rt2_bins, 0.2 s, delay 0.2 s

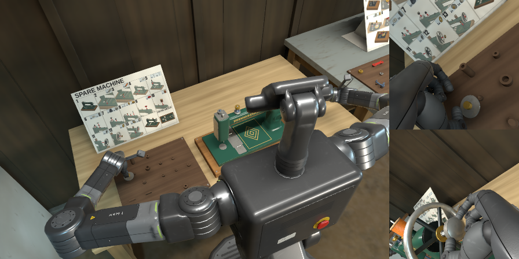R 455 -381 188, -5 100 0, 100 5 5, 20, tips 17 23 107, 17 69 108, 7 45 63, -10 42 56, -22 41 51. L 478 400 57, 0 0 -100, -100 0 0, 15, tips 17 -26 106, 17 -69 107, 6 -43 74, -10 -40 66, -21 -39 60. Base. Camera -276 295 1036, 64 -18 -75, -36 -93 -8

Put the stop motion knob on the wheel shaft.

0 128 129 128 129 105 128 243 128 128 128 128 128 128 128 128 128 128 128 128 128 128 128 128 128 128 128 128 128 214 128 128 128 128 128 128 128 128 128 128 128 128 128 128 128 128 128 128
